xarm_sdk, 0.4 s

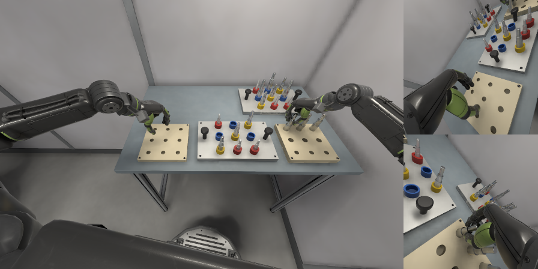R 626 -293 83, 0 1 -100, 81 58 0, 12, tips 15 32 124, 24 60 125, 6 59 125, -10 40 60, -21 40 55. L 448 244 127, 1 -1 -100, -90 43 -1, 46, tips 15 -16 124, 23 -78 126, 7 -77 125, -10 -41 66, -21 -39 59. Base. Camera 99 14 550, 62 12 -77, 18 -98 0
right.set_servo_cartesian([625.8, -293.2, 82.8, 179.8, -0.2, 125.4])
right.set_gripper_position(111)
right.move_thumb(15.0, 31.8, 124.1)
right.move_index(23.5, 59.8, 125.3)
right.move_middle(5.8, 58.9, 125.1)
right.move_ring(-9.7, 40.5, 60.4)
right.move_little(-21.2, 39.8, 54.7)
left.set_servo_cartesian([447.9, 244.5, 126.8, -179.5, -0.3, -115.4])
left.set_gripper_position(408)
left.move_thumb(15.0, -16.4, 124.3)
left.move_index(23.4, -77.5, 125.5)
left.move_middle(6.9, -77.4, 125.4)
left.move_ring(-10.1, -40.5, 65.9)
left.move_little(-21.0, -39.1, 59.2)
base.move(0.0, 0.0, 0.0)

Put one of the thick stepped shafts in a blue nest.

right.set_servo_cartesian([626.0, -293.2, 90.6, 179.8, -0.3, 125.4])
right.set_gripper_position(0)
right.move_thumb(15.9, 42.3, 121.3)
right.move_index(22.5, 54.3, 123.5)
right.move_middle(5.6, 54.3, 123.1)
right.move_ring(-9.7, 41.5, 57.0)
right.move_little(-21.1, 40.7, 53.0)
left.set_gripper_position(409)
left.move_thumb(14.7, -15.7, 124.8)
left.move_index(23.4, -78.2, 125.5)
left.move_middle(6.8, -78.1, 125.2)
left.move_ring(-10.2, -40.6, 66.1)
left.move_little(-21.1, -39.2, 58.9)
base.move(0.1, 0.0, 0.0)
